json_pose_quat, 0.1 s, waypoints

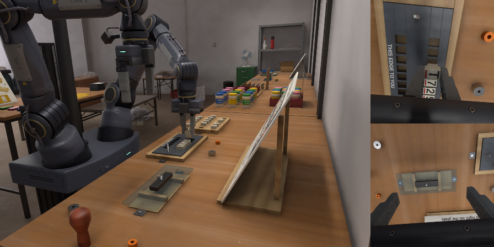R 422 -216 255, 0 0 -100, 0 100 0, 110. L 431 98 64, 0 0 -100, 100 -1 0, 24. Base. Camera 798 -828 361, -37 89 -26, 93 37 -4
{"right": {"position": [0.422, -0.216, 0.255], "rotation": [0.001, 0.000, -1.000, 0.000], "gripper": 0.110}, "left": {"position": [0.431, 0.098, 0.064], "rotation": [0.000, -0.712, -0.702, 0.000], "gripper": 0.024}, "base": [0.000, 0.000, 0.000]}

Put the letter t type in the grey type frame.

{"right": {"rotation": [0.000, 0.000, -1.000, 0.000]}, "left": {"position": [0.431, 0.098, 0.059], "rotation": [0.002, -0.713, -0.701, 0.002], "gripper": 0.013}}
